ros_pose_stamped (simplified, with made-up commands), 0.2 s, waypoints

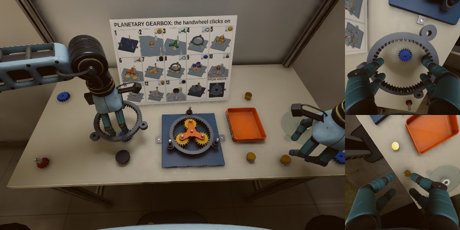R 292 -342 133, 0 1 -100, 87 -49 0, 30, tips 18 -23 131, 19 23 132, -19 22 131, -19 -22 131. L 412 161 104, 0 0 -100, -97 -25 0, 77, tips 18 48 130, 19 -46 132, -19 -46 132, -19 47 131. Base. Head -1 56. Camera 124 -2 538, 56 -1 -83, -2 -100 0
right_pose: {position: {x: 0.2920, y: -0.3417, z: 0.1334}, orientation: {x: -0.862, y: -0.506, z: -0.002, w: 0.003}}
right_gripper: {position: 0.0299}
right_thumb: {thumb_x: 0.0185, thumb_y: -0.0230, thumb_z: 0.1312}
right_index: {index_x: 0.0186, index_y: 0.0232, index_z: 0.1315}
right_middle: {middle_x: -0.0186, middle_y: 0.0222, middle_z: 0.1309}
right_ring: {ring_x: -0.0186, ring_y: -0.0223, ring_z: 0.1309}
left_pose: {position: {x: 0.4122, y: 0.1610, z: 0.1044}, orientation: {x: -0.790, y: 0.613, z: 0.000, w: 0.003}}
left_gripper: {position: 0.0774}
left_thumb: {thumb_x: 0.0182, thumb_y: 0.0476, thumb_z: 0.1296}
left_index: {index_x: 0.0186, index_y: -0.0461, index_z: 0.1318}
left_middle: {middle_x: -0.0186, middle_y: -0.0461, middle_z: 0.1316}
left_ring: {ring_x: -0.0186, ring_y: 0.0472, ring_z: 0.1310}
base: {forward: 0.0000, left: 0.0000, turn_left: 0.000}
head: {pan: -0.022, tilt: 0.970}

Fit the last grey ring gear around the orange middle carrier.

right_pose: {position: {x: 0.2920, y: -0.3419, z: 0.1333}, orientation: {x: -0.862, y: -0.506, z: -0.002, w: 0.003}}
right_gripper: {position: 0.0297}
right_index: {index_x: 0.0186, index_y: 0.0228, index_z: 0.1315}
right_middle: {middle_x: -0.0186, middle_y: 0.0225, middle_z: 0.1310}
right_ring: {ring_x: -0.0186, ring_y: -0.0226, ring_z: 0.1310}
left_pose: {position: {x: 0.4026, y: 0.0779, z: 0.1145}, orientation: {x: -0.757, y: 0.653, z: -0.002, w: -0.001}}
left_gripper: {position: 0.1031}
left_thumb: {thumb_x: 0.0182, thumb_y: 0.0560, thumb_z: 0.1281}
left_index: {index_x: 0.0186, index_y: -0.0627, index_z: 0.1283}
left_middle: {middle_x: -0.0186, middle_y: -0.0627, middle_z: 0.1280}
left_ring: {ring_x: -0.0186, ring_y: 0.0664, ring_z: 0.1265}
base: {forward: 0.0001, left: 0.0001, turn_left: 0.000}
